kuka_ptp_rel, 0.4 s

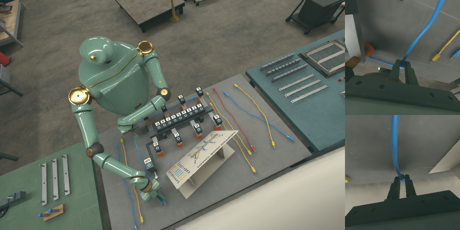R joints 64 29 -60 57 56 -51 -140, 726 -280 40, 68 5 -73, -7 100 0, 15. L joints 76 -15 -92 84 125 -114 122, 259 -140 70, -29 8 -95, -27 -96 0, 15. Torso joints 344. Base. Camera 887 -159 1087, -43 25 -87, 67 73 -13

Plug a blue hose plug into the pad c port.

R: PTP_REL {A1 8.70, A2 0.05, A3 1.52, A4 3.36, A5 17.29, A6 -30.02, A7 11.05}
R: GRIP(0.0)
L: PTP_REL {A1 5.61, A2 5.03, A3 1.30, A4 9.29, A5 -4.18, A6 -0.14, A7 1.74}
L: GRIP(0.1)
